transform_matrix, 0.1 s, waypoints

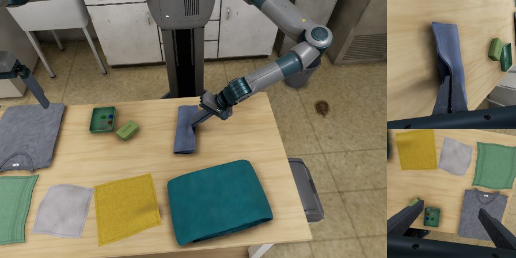R 687 -479 365, 0 0 -100, 0 -100 0, 128. L 554 11 42, -8 -63 -77, -11 -76 64, 3. Camera 1202 -15 917, -58 2 -82, 7 100 -2
right matrix: 1.000 -0.001 -0.002 0.687 -0.001 -1.000 0.000 -0.479 -0.002 0.000 -1.000 0.365; gripper: 0.128
left matrix: 0.991 -0.110 -0.083 0.554 -0.137 -0.761 -0.634 0.011 0.007 0.639 -0.769 0.042; gripper: 0.003

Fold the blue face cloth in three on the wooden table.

right matrix: 1.000 -0.001 -0.002 0.687 -0.001 -1.000 0.000 -0.480 -0.002 0.000 -1.000 0.365
left matrix: 0.991 -0.110 -0.082 0.554 -0.137 -0.760 -0.636 0.008 0.008 0.641 -0.768 0.042; gripper: 0.000
